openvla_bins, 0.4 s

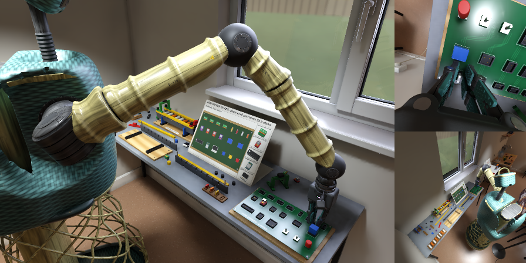R 427 313 958, 2 88 47, -69 -33 64, 17. Base. Camera 1515, -1 -88 -47

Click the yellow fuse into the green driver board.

127 111 120 128 128 128 39 128 128 128
